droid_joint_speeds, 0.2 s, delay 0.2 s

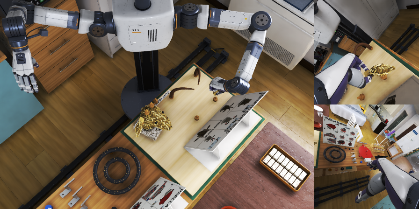R joints 12 109 29 96 107 -90 15, 415 -466 520, 0 0 -100, 100 0 0, 96, tips 15 -12 123, 21 106 124, 4 106 125, -13 107 122, -28 104 102. L joints 101 78 -119 108 -57 85 51, 354 351 114, 9 -14 -99, 85 52 0, 4, tips 15 -33 124, 16 -59 125, 7 -45 63, -10 -41 56, -22 -41 51. Torso joints 744. Base. Camera 1119 -25 1636, -43 3 -90, 10 99 -1

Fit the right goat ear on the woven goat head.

[0.02, -0.02, -0.01, 0.03, -0.01, -0.01, 0.02, 0.00, 0.000, 0.000, 0.000, 0.000, 0.000, 0.000, 0.000, 0.000, 0.000, 0.000, 0.000, 0.000, 0.000, 0.000, 0.000, 0.25, -0.33, 0.07, 0.24, 0.28, -0.26, 0.71, 1.00, 0.000, 0.000, 0.000, 0.000, 0.000, 0.000, 0.000, 0.000, 0.000, 0.000, 0.000, 0.000, 0.000, 0.000, 0.000, 0.006, 0.000, 0.000, 0.00]
